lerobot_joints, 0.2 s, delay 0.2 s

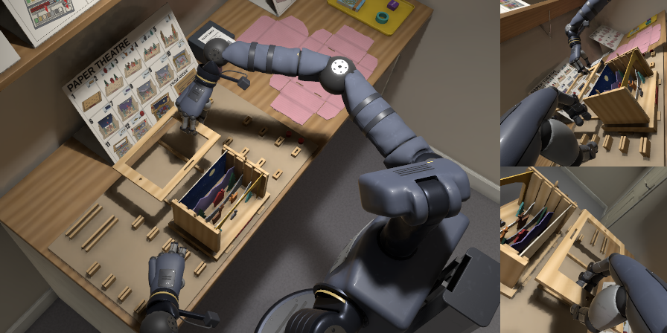R joints 98 22 -105 50 138 -71 -72, 654 -106 984, 1 0 -100, -1 100 0, 22, tips 15 29 124, 24 66 125, 7 66 126, -10 42 56, -22 41 51. L joints 122 97 -124 130 119 -33 -38, 418 243 1013, 26 -36 -90, -53 72 -44, 31, tips 15 -23 124, 24 -70 125, 6 -69 125, -10 -40 66, -21 -39 60. Torso joints 662. Base. Camera 83 539 2194, 27 -45 -85, -80 -60 7
{"right_j1.pos": 97.7, "right_j2.pos": 21.9, "right_j3.pos": -105.1, "right_j4.pos": 49.5, "right_j5.pos": 138.4, "right_j6.pos": -70.7, "right_j7.pos": -72.3, "right_grip.pos": 23, "right_thumb_x.pos": 15.4, "right_thumb_y.pos": 29.4, "right_thumb_z.pos": 124.1, "right_index_x.pos": 24.5, "right_index_y.pos": 66.1, "right_index_z.pos": 125.3, "right_middle_x.pos": 6.7, "right_middle_y.pos": 66.2, "right_middle_z.pos": 125.7, "right_ring_x.pos": -10.0, "right_ring_y.pos": 42.3, "right_ring_z.pos": 56.0, "right_little_x.pos": -22.0, "right_little_y.pos": 41.4, "right_little_z.pos": 50.8, "left_j1.pos": 122.2, "left_j2.pos": 96.8, "left_j3.pos": -124.5, "left_j4.pos": 129.9, "left_j5.pos": 119.1, "left_j6.pos": -33.2, "left_j7.pos": -38.0, "left_grip.pos": 33, "left_thumb_x.pos": 15.0, "left_thumb_y.pos": -23.4, "left_thumb_z.pos": 124.2, "left_index_x.pos": 24.0, "left_index_y.pos": -70.0, "left_index_z.pos": 125.2, "left_middle_x.pos": 6.4, "left_middle_y.pos": -69.5, "left_middle_z.pos": 125.3, "left_ring_x.pos": -9.7, "left_ring_y.pos": -39.9, "left_ring_z.pos": 65.8, "left_little_x.pos": -21.1, "left_little_y.pos": -38.8, "left_little_z.pos": 59.7, "t1.pos": 662.1, "forward.pos": 0.0, "left.pos": 0.0, "turn_left.pos": 0.0}

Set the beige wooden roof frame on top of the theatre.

{"right_j1.pos": 105.5, "right_j2.pos": 31.2, "right_j3.pos": -105.9, "right_j4.pos": 69.5, "right_j5.pos": 137.2, "right_j6.pos": -66.7, "right_j7.pos": -62.3, "right_grip.pos": 7, "right_thumb_x.pos": 19.4, "right_thumb_y.pos": 63.3, "right_thumb_z.pos": 110.1, "right_index_x.pos": 21.6, "right_index_y.pos": 48.3, "right_index_z.pos": 119.3, "right_middle_x.pos": 5.1, "right_middle_y.pos": 48.3, "right_middle_z.pos": 118.1, "right_ring_x.pos": -10.1, "right_ring_y.pos": 42.5, "right_ring_z.pos": 55.8, "right_little_x.pos": -21.5, "right_little_y.pos": 41.5, "right_little_z.pos": 51.1, "left_j1.pos": 122.2, "left_j2.pos": 96.9, "left_j3.pos": -124.6, "left_j4.pos": 130.0, "left_j5.pos": 119.0, "left_j6.pos": -33.1, "left_j7.pos": -38.0, "left_grip.pos": 33, "left_thumb_x.pos": 15.1, "left_thumb_y.pos": -23.3, "left_thumb_z.pos": 124.2, "left_index_x.pos": 23.9, "left_index_y.pos": -70.0, "left_index_z.pos": 125.1, "left_middle_x.pos": 6.4, "left_middle_y.pos": -69.7, "left_middle_z.pos": 125.0, "left_ring_x.pos": -9.7, "left_ring_y.pos": -39.9, "left_ring_z.pos": 65.7, "left_little_x.pos": -20.9, "left_little_y.pos": -38.8, "left_little_z.pos": 59.8, "t1.pos": 662.7, "forward.pos": 0.1, "left.pos": 0.0, "turn_left.pos": 0.0}
